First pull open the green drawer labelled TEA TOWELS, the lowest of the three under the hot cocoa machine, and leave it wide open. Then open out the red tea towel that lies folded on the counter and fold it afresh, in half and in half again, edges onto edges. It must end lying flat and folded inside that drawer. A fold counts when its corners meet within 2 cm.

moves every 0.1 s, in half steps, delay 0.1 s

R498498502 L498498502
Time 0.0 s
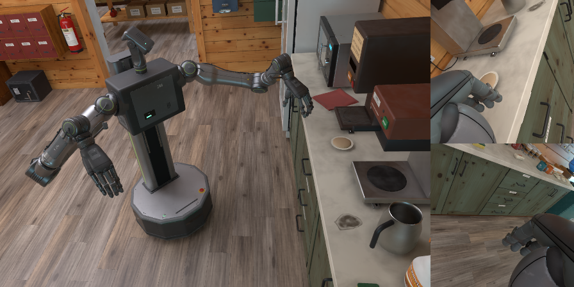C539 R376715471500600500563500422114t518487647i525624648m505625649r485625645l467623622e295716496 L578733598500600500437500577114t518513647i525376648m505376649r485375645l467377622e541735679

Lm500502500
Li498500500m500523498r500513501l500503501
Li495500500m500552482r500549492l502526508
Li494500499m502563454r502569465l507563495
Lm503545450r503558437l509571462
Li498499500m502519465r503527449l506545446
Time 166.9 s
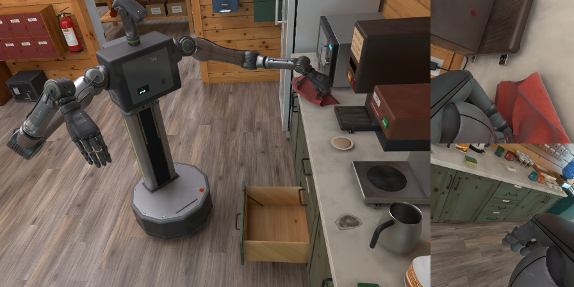C539 R376676472500600500563500423114t518487647i525624648m505625649r485625645l467623622e295678496 L633757664524591533420499560000t517453649i520443648m508448585r488452575l475453568e530713711

L490464492t503483495i502510496m500500496r500500497l501499497
L493472495t503481494i502513495m500500496r500499497l500500497
L496482499t503480493i502516493m500500496r500499497l500500497
Lt503479493i503519493m500500497r500499497
Lt502496499i500501500m500500502r499499500l500500501
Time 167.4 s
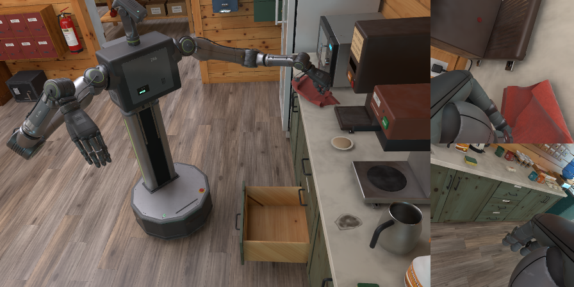C539 R376676472500600500563500423114t518487647i525624648m505625649r485625645l467623622e295678496 L631751662524591534420499560000t516451649i520440649m508448578r489451570l475452563e531710711

Lt502495498i500503499m500500502l500499501
Lt501498499i498501500m500500504r500500503l500500503
Lt501497498m500500505r500501504l500501504
Lr500501504
Lt501497499i500501500m500500504r500501503l501501503
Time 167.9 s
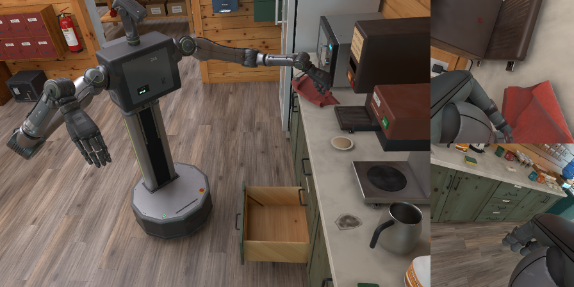C539 R376676472500600500563500423114t518487647i525624648m505625649r485625645l467623622e295678496 L631751662524591533420499560000t516453648i521439650m508448583r488452573l474453567e531710711

Lt501495499i500502500r500500502
Lt501494498i500503499m500500501r500500501
Lm500500499r500500499l500499499
Lt501500499i499497500m500501500r500500499l500499500
Lt501511500i498486501m500500502r500500502l500500501
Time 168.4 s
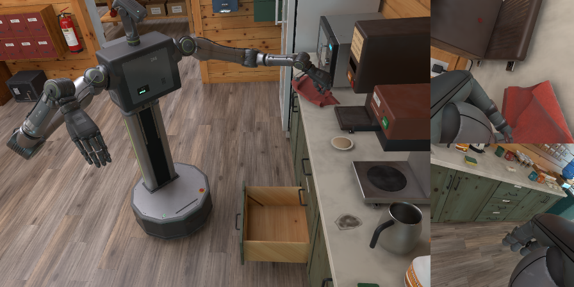C539 R376676472500600500563500423114t518487647i525624648m505625649r485625645l467623622e295678496 L631751662524591533420499560000t516453648i520439649m508448585r488452575l475453568e531710711

Lt501517500i498481501m500500504l500500502
Lt501517500i498480501l500500502
Lt500510500i499488499r500500502l500500502
hold
hold
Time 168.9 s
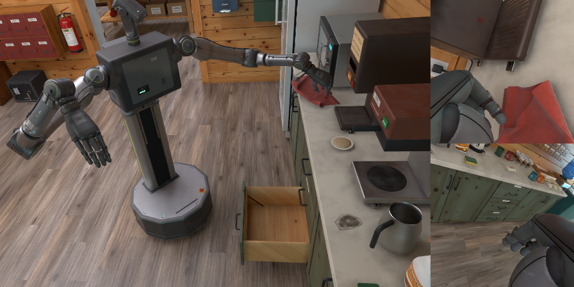C539 R376676472500600500563500423114t518487647i525624648m505625649r485625645l467623622e295678496 L631751662524591533420499560020t517471648i518418650m508448589r488452579l474453571e531710711

Lt501500500
hold
hold
Lt500499500
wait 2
L498498502
L505502505
L512508510
L516514509
L514518510
